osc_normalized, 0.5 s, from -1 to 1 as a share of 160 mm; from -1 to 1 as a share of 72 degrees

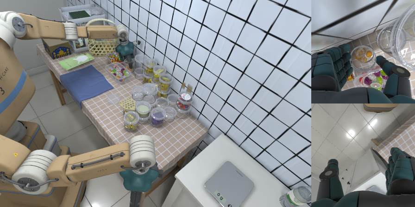R 662 -241 238, 0 0 -100, 0 100 0, 156, tips 0 -96 181, 43 93 184, 14 93 184, -14 93 184, -43 93 184. L 480 745 93, 17 17 -97, 42 -90 -8, 77, tips 0 53 180, 43 -49 184, 14 -49 184, -14 -49 184, -43 -49 184. Camera 654 -507 990, 5 68 -73, 99 6 13

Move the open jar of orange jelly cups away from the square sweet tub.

[0.000, 0.005, 0.318, 0.000, 0.000, 0.000, -1.00, 0.000, 0.000, 0.000, 0.000, 0.000, 0.000, 0.000, 0.000, 0.000, 0.000, 0.000, 0.000, 0.000, 0.000, 0.000, -0.005, 0.000, 0.321, 0.000, 0.000, 0.000, 0.26, 0.000, -0.012, -0.002, 0.000, 0.012, -0.006, 0.000, 0.012, -0.006, 0.000, 0.011, -0.006, 0.000, 0.012, -0.006]
